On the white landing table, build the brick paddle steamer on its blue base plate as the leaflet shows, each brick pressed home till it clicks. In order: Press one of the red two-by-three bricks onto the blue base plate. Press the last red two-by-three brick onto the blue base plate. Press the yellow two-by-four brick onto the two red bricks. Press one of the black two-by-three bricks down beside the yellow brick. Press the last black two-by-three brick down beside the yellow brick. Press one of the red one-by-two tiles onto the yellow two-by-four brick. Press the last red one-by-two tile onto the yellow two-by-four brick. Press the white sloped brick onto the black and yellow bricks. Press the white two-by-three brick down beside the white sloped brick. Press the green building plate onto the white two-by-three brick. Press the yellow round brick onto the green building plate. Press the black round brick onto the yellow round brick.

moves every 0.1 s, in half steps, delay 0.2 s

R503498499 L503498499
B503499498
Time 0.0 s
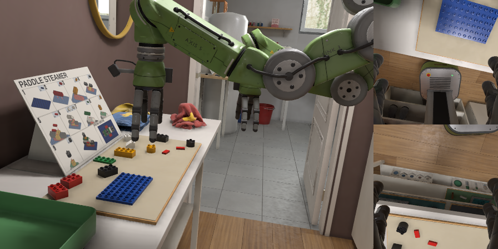C516 R554573534500600500499500400126t518426647i518574647m482574647r482426647e621536507 L482557444500600500502500600126t518574647i518426647m482426647r482574647e552520426

B510496495
B520492489
B530488484
B539484479
B546481475
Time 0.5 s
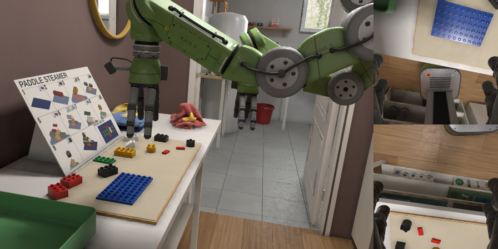C516 R551572537499600501497501400126t518426647i518574647m482574647r482426647e618536509 L477556449499600500504500600126t518574647i518426647m482426647r482574647e547520429

B550479472
B552478471
B551478472
B549480474
B544482476
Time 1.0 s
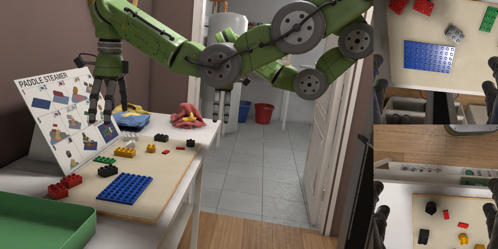C516 R533573557500600500487500401126t518426647i518574647m482574647r482426647e600536521 L451557476500600500513500599126t518574647i518426647m482426647r482574647e522520448

B538485479
B530488483
B520492489
B510496495
hold
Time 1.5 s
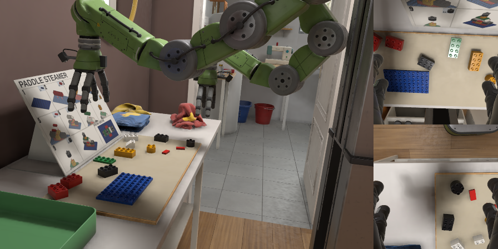C516 R522573574500600500480500402126t518426647i518574647m482574647r482426647e584536533 L434558500500600499521501598126t518574647i518426647m482426647r482574647e501520467

hold
hold
hold
hold
hold
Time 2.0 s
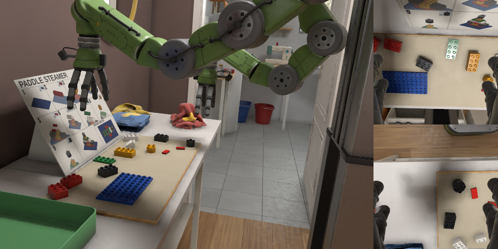C516 R522572574500600500480500402126t518426647i518574647m482574647r482426647e583536535 L434557500499600500521500598126t518574647i518426647m482426647r482574647e499520469

hold
hold
hold
hold
L501506487500490500500t500495500i500505500m500505500r500495500
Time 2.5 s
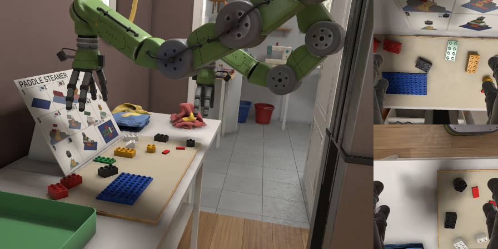C516 R521573575500600500480500402126t518426647i518574647m482574647r482426647e582536535 L433557501500600500521501598126t518574647i518426647m482426647r482574647e498520469

L501516478500480500500t500490500i500510500m500510500r500490500
L502522472500472500500t500488500i500512500m500512500r500488500
L501524470500470500500t500490500i500511500m500511500r500489500
L501528468500466500500t500493500i500511500m500511500r500489500
L501530463500462500500t500495500i500511500m500511500r500489500
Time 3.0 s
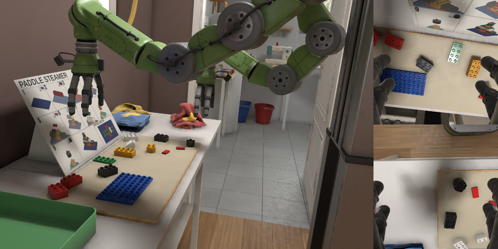C516 R521573575500600500480500402126t518426647i518574647m482574647r482426647e582536535 L433561497500600499507501600110t518563647i518437647m482437647r482563647e499522467

L500532461500460500500t500495500i500511500m500511500r500489500
L499532462500460500500t500494500i500511500m500511500r500489500
L499534462500460500500t500493500i500511500m500511500r500489500
L498534462499460502500t500492500i500511500m500511500r500489500
L499536462499460502500t500491500i500512500m500512500r500488500
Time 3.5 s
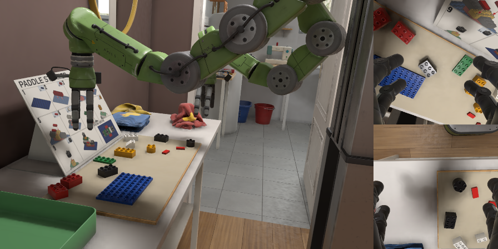C516 R521573575500600500479500402126t518426647i518574647m482574647r482426647e582536535 L432570487501600500469501595082t518552647i518455647m482455647r482545647e501528461

L499536462500460500500t500491500i500512500m500512500r500488500
L499536462500460500500t500491500i500505500m500505500r500495500
L498536462499460502500t500491500i500505500m500505500r500495500
L499540462499460502500t500488500i500503500m500503500r500497500
L499542464500460500500t500494499i500512498m500512498r500488498
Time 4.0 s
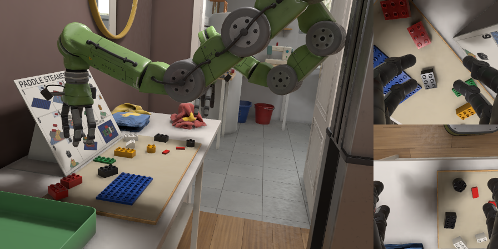C516 R521573574500600500480500402126t518426647i518574647m482574647r482426647e582536535 L431579479501600499440501580057t518540647i518467647m482467647r482533647e503531457

L499544462502460501500t500498500i500502500m500502500r500498500
L499546464501462503500t500497499i500503499m500503499r500497499
L501548470499468502500t500497500i500496500m500496500r500504500
L501542478500478500500i500497500m500497500r500503500
L501526487500488500500
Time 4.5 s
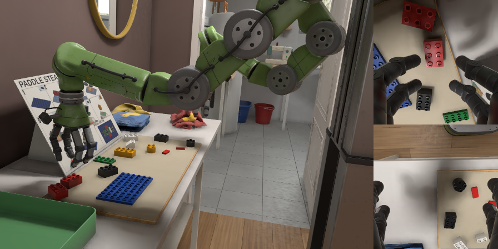C516 R521573574500600500480500402126t518426647i518574647m482574647r482426647e582536535 L430590469500600500416500555042t518531646i518473646m482473646r482527646e505534452

hold
hold
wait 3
L503496499
hold
hold
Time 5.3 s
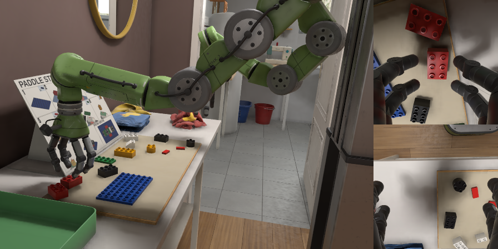C516 R521573574500600500480500402126t518426647i518574647m482574647r482426647e582536535 L430595467500600500412501548043t518529646i518471646m482471646r482529646e506535451

hold
L502520501
L500538504t500498500i500502500m500502500r500498500
L501536503t500492500i500508500m500508500r500492500
L498518499t500497500i500502500m500502500r500498500
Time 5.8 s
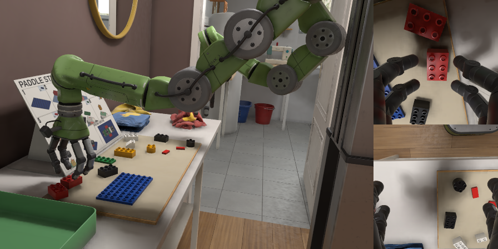C516 R521573574500600500480500402126t518426647i518574647m482574647r482426647e582536535 L430598467501600499412501548043t518529646i518471646m482471646r482529646e506535451

L501508498t500492498i500511497m500511497r500489497
Lt500498500i500501500m500501500r500499500
Lt500496501i500503501m500503501r500497501
Lt500495499i500508499m500508499r500492499
L503496499t500484494i500524491m500524491r500476491
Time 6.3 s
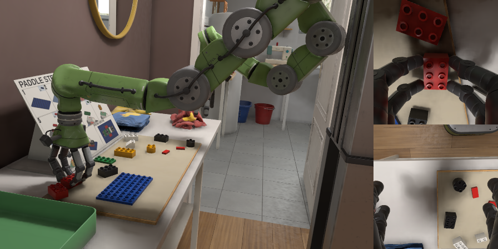C516 R521573574500600500480500402126t518426647i518574647m482574647r482426647e582536535 L429602468501600499412501548030t518523646i518477646m482477646r482523646e505534451

L505486498t500474487i500537481m500536481r500464481
L511472496500498500500i500537480m500536480r500464481
L539468491500492500500i500536481
L570474486500486500500m500535481r500466482
L593482483500482500500
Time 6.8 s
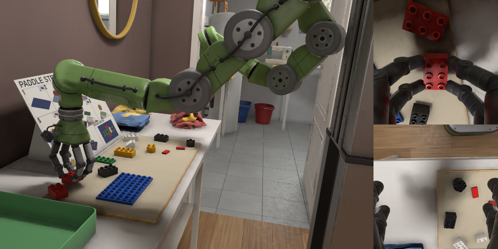C516 R521573574500600500480500402126t518426647i518574647m482574647r482426647e582536535 L431598467500600500412500547025t518520646i518479646m482479645r482520645e506535451

L603488481500478500500
L609498477501478498500
L607506476499478497500
L583514481499482497500
L557518486499488497500
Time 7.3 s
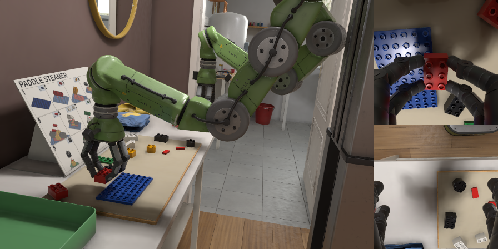C516 R522573574500600500479500402126t518426647i518574647m482574647r482426647e582536535 L455595462499600500405499531025t518520646i518479646m482479645r482520645e527549446

L527514493499494497500
L512506497
L503500499
L503498499501500498500
hold
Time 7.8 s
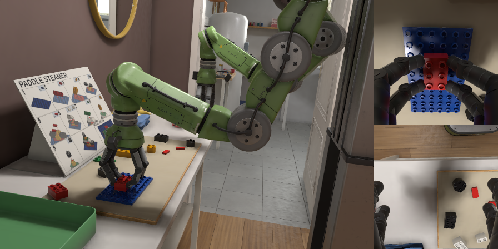C516 R521573574500600500480500402126t518426647i518574647m482574647r482426647e582536535 L465598460500600499403500524025t518520646i518479646m482479645r482520645e539553444

hold
L498502499
L496506500
L496510498
L500510500
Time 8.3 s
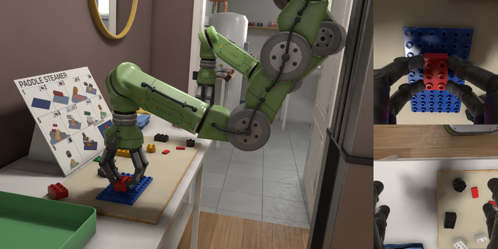C516 R521573574500600500480500402126t518426647i518574647m482574647r482426647e582536535 L465598460501600500403501524025t518520646i518479646m482479645r482520645e539553444

L503508499
Li500536480r500466483
hold
hold
L504502502
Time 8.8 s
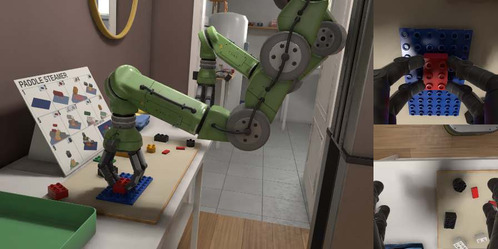C516 R522573574500600500480500402126t518426647i518574647m482574647r482426647e582536535 L464600460500600500403500524025t518520645i518479645m482480645r482520645e538553444

hold
L504502500
L504502500
L504506500
L505512498
L505516498
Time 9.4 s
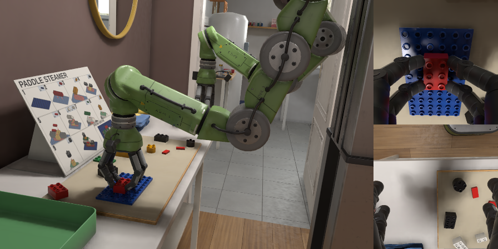C516 R521573574500600500480500402126t518426647i518574647m482574647r482426647e582536535 L464600460500600500403500524025t518520645i518479645m482480645r482520645e539553444

L505520498
L505524498
L507522499
L508522497i500535483m500535483r500465482
hold
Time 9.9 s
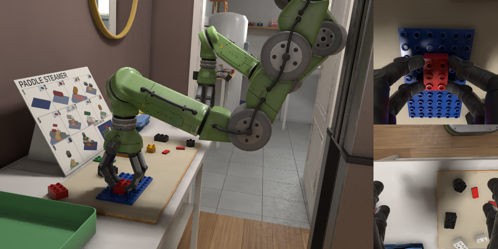C516 R522573575500600500480500402126t518426647i518574647m482574647r482426647e582536535 L464601460500600500403500524025t518520645i518479645m482480645r482520645e539553444

hold
L507512499
L507504499t500481492i500527488m500527488r500473488
L505502498t500493498i500510497m500510497r500490497
L507500499t500501500i500499500m500500501r500499500
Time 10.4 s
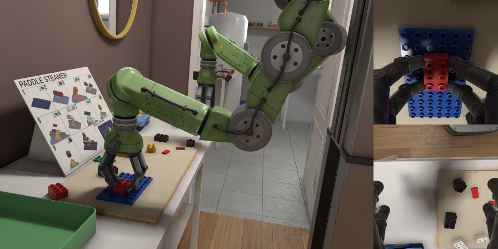C516 R522573575500600500480500402126t518426647i518574647m482574647r482426647e582536535 L465601460499600500403500524025t518521645i518480645m482480645r482521645e539553444

Lt500501500m500499500r500501500
Lt500501500i500499500m500499500r500501500
Lt500501500i500498500m500498500r500501500
Lt500503500i500496500m500496500r500502500
Lr500502500
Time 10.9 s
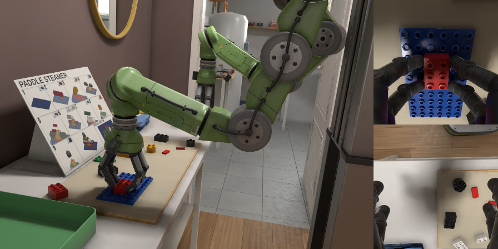C516 R521573574500600500479500402126t518426647i518574647m482574647r482426647e582536535 L465601460500600500403500524030t518524646i518478645m482478645r482524646e539553444

Li500498500
L501498498t500502500i500498500m500498500r500502500
L501488498i500498501m500497501r500503501
L500472500t500502501i500497501
L492466499499494502500t500502501m500497501
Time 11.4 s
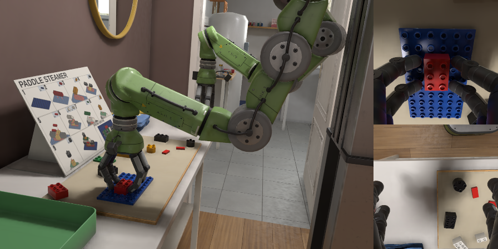C516 R521573574500600500480500402126t518426647i518574647m482574647r482426647e582536535 L465601460501600500403501524037t518527646i518474645m482474645r482526646e539553444

L477470496500484500500r500501500
L464480492500472500500r500501500
L452488489500466500500
L449494486500462500500i500499501
L448494485500462500500
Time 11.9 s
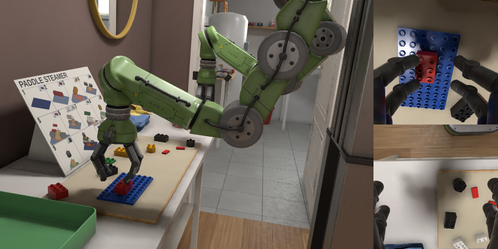C516 R521573574500600500480500402126t518426647i518574647m482574647r482426647e582536535 L460594459500600500400500510042t518529647i518472646m482471646r482529647e534552444

L449496486499462502500
L451498487499462502500
L452498489502462501500
L450498490502462501500
L450498490499462502500
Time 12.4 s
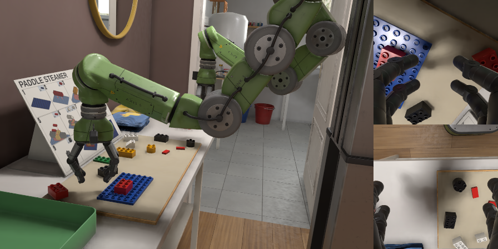C516 R521573574500600500480500402126t518426647i518574647m482574647r482426647e582536535 L446594455501600500403501476043t518529647i518470647m482471646r482529647e522547445

L449500488499462502500
L449502488499464502500
L449502488499464502500
L457504489499468502500
L467508491501474503500
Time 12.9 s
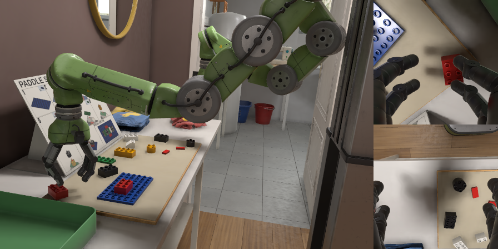C516 R521573574500600500480500402126t518426647i518574647m482574647r482426647e582536535 L432595453501600500416501445043t518529647i518470647m482471646r482529647e510539444

L483506494501484503500
L495500498
hold
hold
L503514503500500500500
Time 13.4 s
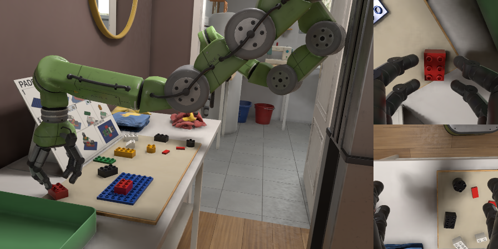C516 R521573574500600500480500402126t518426647i518574647m482574647r482426647e582536535 L426596451501600500426500432043t518529647i518470647m482471646r482529647e503533444

L503530503t500497500i500504500m500503500r500497500
L503530503t500491500i500509500m500508500r500492500
L502518501t500497499i500504499m500504499r500496499
L503508499t500488496i500517494m500517495r500483495
L503502499t500497500i500504500m500503500r500497500
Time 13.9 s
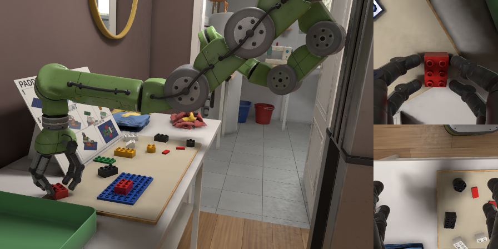C516 R521573574500600500480500402126t518426647i518574647m482574647r482426647e582536535 L426601452501600500426501432031t518523647i518476647m482476646r482524647e503533444

Lt500500501i500501500m500500501r500499500
Lt500490497i500516495m500515495r500484495
L502496501t500479491i500531485m500531486r500469486
L504484502t500473487i500538480m500537480r500463480
L505470504500504500500i500536481
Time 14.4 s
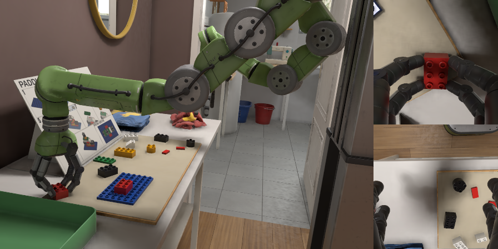C516 R521573574500600500480500402126t518426647i518574647m482574647r482426647e582536535 L426602452501600500426500432027t518522646i518479646m482479646r482521646e503533444

L519464511500512500500t500475488m500535481r500464481
L536462518500524500500
L552470526500532500500
L557478528500536500500
L558486526499536497500
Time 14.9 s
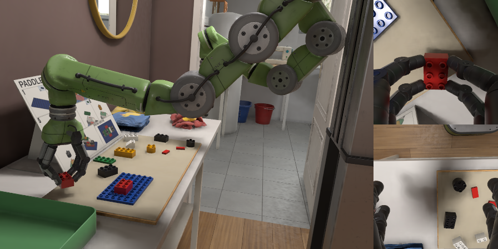C516 R521573574500600500480500402126t518426647i518574647m482574647r482426647e582536535 L430594454500600500419500441025t518521645i518480645m482479645r482520645e507536445

L556490526499538497500
L558492526501538498500
L557494528500538500500
L558496526498536499500
L558496526499536497500
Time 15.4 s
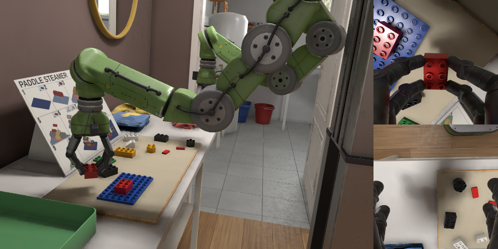C516 R521573574500600500480500402126t518426647i518574647m482574647r482426647e582536535 L445591462500600500404500470025t518521645i518480645m482479645r482520645e519544447

L556498526501536498500
L556498527501538498500
L556500526501538498500
L555500525500536500500
L546508519500528500500
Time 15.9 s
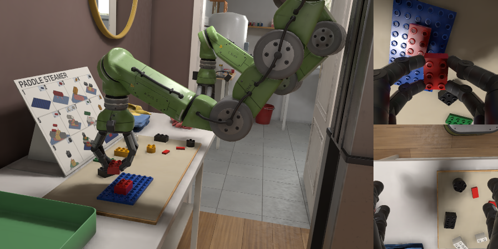C516 R521573574500600500480500402126t518426647i518574647m482574647r482426647e582536535 L459590469500600500400500503025t518521645i518480645m482479645r482520645e530549448

L534512513501520498500
L519510506
hold
L501502498500500500500
L501500498
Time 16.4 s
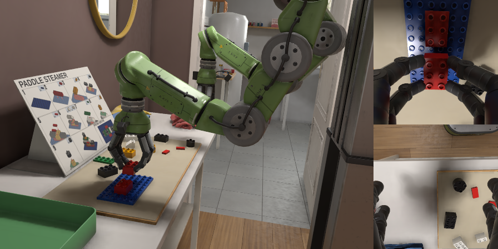C516 R521573575500600500480500402126t518426647i518574647m482574647r482426647e582536535 L468592473500600500402500522025t518520645i518480645m482479645r482520645e538552447

hold
hold
L502504496
L501510494
L500520496
L499528497
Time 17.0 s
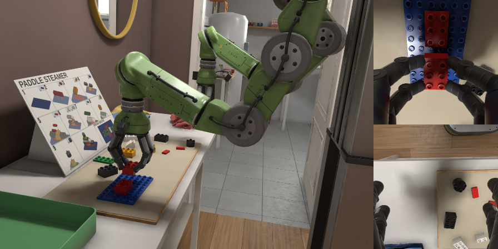C516 R521573574500600500480500402126t518426647i518574647m482574647r482426647e582536535 L468593473500600500402500522025t518520645i518480645m482479645r482520645e538552447

L499524497
L502516496
L502510496
L502508496
L501504498
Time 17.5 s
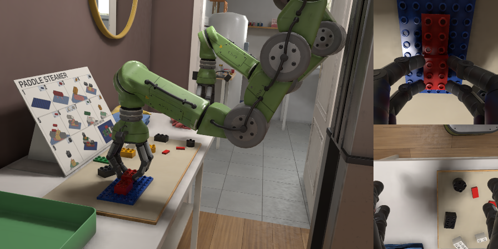C516 R521573574500600500480500402126t518426647i518574647m482574647r482426647e582536535 L467598472500600500402501522025t518520645i518480645m482479645r482520645e539552447

hold
hold
L503502499
L505502498
hold
L507506499
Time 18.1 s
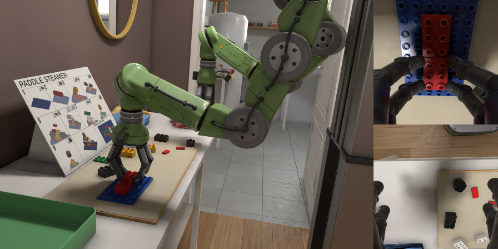C516 R521573575500600500480500402126t518426647i518574647m482574647r482426647e582536535 L467599472500600500402500522025t518521645i518480645m482480645r482520645e539553446

L507510499
L507514499
L506520496
L506524496
L506528496
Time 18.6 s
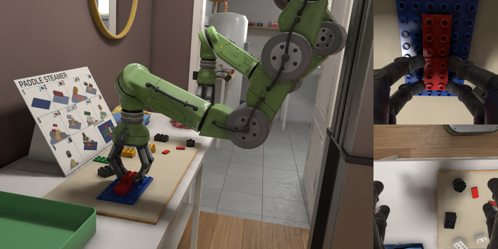C516 R522573574500600500480500402126t518426647i518574647m482574647r482426647e582536535 L467600472499600500402499522025t518521645i518480645m482480645r482521645e539553446

L506524496
L506524496
hold
hold
L506512496
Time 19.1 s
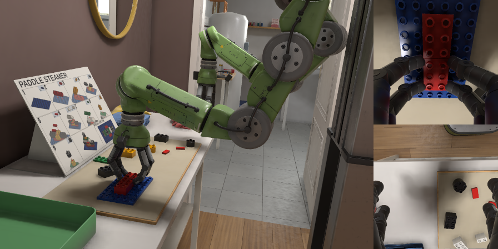C516 R522573574500600500480500402126t518426647i518574647m482574647r482426647e582536535 L468601472499600500402499522025t518521645i518480645m482480644r482520645e540553446

L506502496t500481493i500528488m500527489r500472488
L506500496t500493498i500510497m500510497r500490497
L506498496t500501500i500500501m500499500r500499500
Li500499500r500501500
Lt500501500i500499500m500499500r500501500
Lt500501500i500498500m500499500r500501500
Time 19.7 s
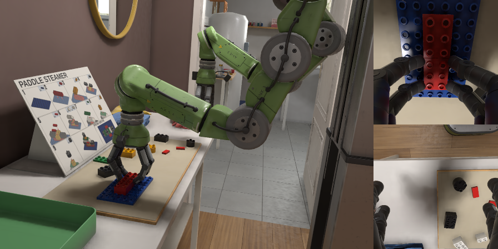C516 R521573575500600500480500402126t518426647i518574647m482574647r482426647e582536535 L468600472500600500402500522027t518522646i518479646m482479645r482522645e540553446

Lt500503500i500497500m500497500r500503500
Lm500497500
hold
Lt500502500i500497500m500497500r500503500
L500500500t500502501i500496501m500497501
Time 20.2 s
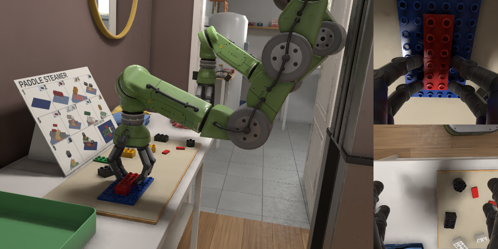C516 R521573574500600500480500402126t518426647i518574647m482574647r482426647e582536535 L468600471500600500402500522035t518526646i518475646m482475645r482526646e540553446

Lt500502501m500497501r500503501
Lt500502501
hold
L503498499i500499500
R489500495t500505500i500495500m500495500r500505500 L503490499m500499500
R465500484t500511500i500489500m500489500r500511500e482494511 L503476499e497498501
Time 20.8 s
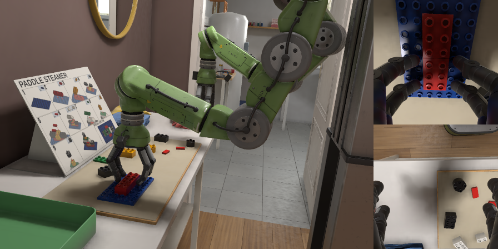C516 R521573574500600500480500402126t518426647i518574647m482574647r482426647e582536535 L468601471500600500402500522041t518529647i518472647m482472646r482529647e540553446

R444502473t500512500i500489500m500489500r500511500e471488515 L497458492500502500500e495498502
R431502462t500510499i500489499m500489499r500511499e465486515 L491442481500504500500e492498503
R425504453t500507500i500489500m500489500r500511500e459488512 L482436461500510500500e470488498
R420504444499502502500t500505500i500489500m500489500r500511500 L469440438498516499500
R417504436t500505500i500488500m500488500r500512500 L463448417499520497500
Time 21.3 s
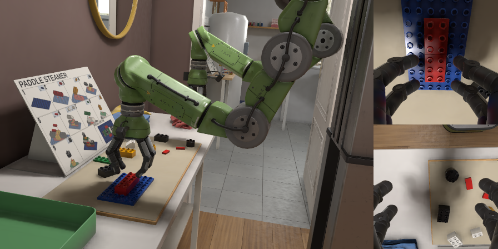C516 R509574569501600501479501402103t518440647i518559647m482559647r482441647e575534538 L467591469499600500403499524042t518529647i518471647m482471646r482529647e537552446

R417506431t500506500i500489500m500489500r500511500 L463460408499522497500
R420508430t500507500i500489500m500489500r500511500 L463466406500524500500
R421510431501502503500t500508500i500488500m500488500r500512500e436502495 L462472406499524502500
R419512432t500509500i500488500m500488500r500512500e434498490 L460476405499524502500
R419516432t500509500i500488500m500488500r500512500 L461478403498524499500
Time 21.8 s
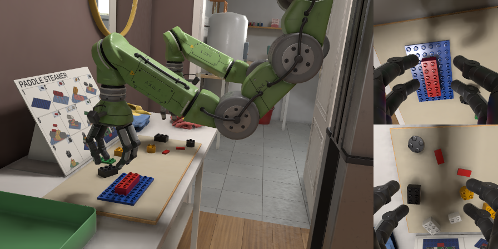C516 R490576554501600500479501402080t518448647i518545647m482545647r482455647e562535539 L458581450501600500408501540042t518529647i518471647m482471646r482529647e530546442

R421522433t500509500i500495500m500495500r500505500 L460482405498524499500
R420526435498502504500t500510500i500495500m500495500r500505500 L459484407499524502500
R423536438t500508500i500499500m500499500r500501500 L464492415499520502500
R425546442t500506499i500487497m500487497r500513497 L473498433499516502500
R442552454t500502500i500499500m500499500r500501500 L484500458497510501500
